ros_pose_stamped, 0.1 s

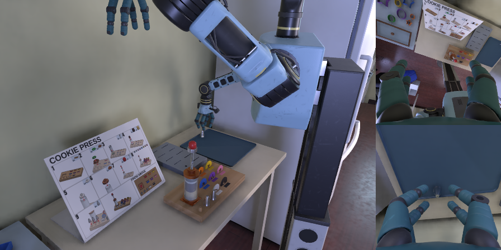R 405 -535 78, 0 0 -100, 43 90 0, 36, tips 19 -26 131, 19 26 131, -19 27 131, -19 -27 131. L 449 193 665, 0 0 -100, 0 -100 0, 112, tips 19 66 131, 19 -66 131, -19 -66 131, -19 66 131. Base. Camera 70 902 745, 26 -87 -41, -95 -30 2
right_pose: {position: {x: 0.4050, y: -0.5351, z: 0.0783}, orientation: {x: -0.221, y: -0.975, z: -0.001, w: 0.001}}
right_gripper: {position: 0.0362}
right_thumb: {thumb_x: 0.0191, thumb_y: -0.0260, thumb_z: 0.1310}
right_index: {index_x: 0.0186, index_y: 0.0264, index_z: 0.1311}
right_middle: {middle_x: -0.0186, middle_y: 0.0267, middle_z: 0.1308}
right_ring: {ring_x: -0.0186, ring_y: -0.0268, ring_z: 0.1308}
left_pose: {position: {x: 0.4488, y: 0.1928, z: 0.6648}, orientation: {x: -1.000, y: -0.001, z: 0.001, w: 0.000}}
left_gripper: {position: 0.1117}
left_thumb: {thumb_x: 0.0186, thumb_y: 0.0661, thumb_z: 0.1310}
left_index: {index_x: 0.0186, index_y: -0.0661, index_z: 0.1310}
left_middle: {middle_x: -0.0186, middle_y: -0.0661, middle_z: 0.1310}
left_ring: {ring_x: -0.0186, ring_y: 0.0661, ring_z: 0.1310}
base: {forward: 0.0000, left: 0.0000, turn_left: 0.000}

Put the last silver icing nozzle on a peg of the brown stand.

right_pose: {position: {x: 0.4026, y: -0.5337, z: 0.0535}, orientation: {x: -0.221, y: -0.975, z: -0.001, w: 0.000}}
right_gripper: {position: 0.0291}
right_thumb: {thumb_x: 0.0191, thumb_y: -0.0229, thumb_z: 0.1299}
right_index: {index_x: 0.0186, index_y: 0.0201, index_z: 0.1296}
right_middle: {middle_x: -0.0186, middle_y: 0.0210, middle_z: 0.1293}
right_ring: {ring_x: -0.0186, ring_y: -0.0210, ring_z: 0.1293}
left_pose: {position: {x: 0.4491, y: 0.1929, z: 0.6648}, orientation: {x: -1.000, y: -0.001, z: 0.001, w: 0.000}}
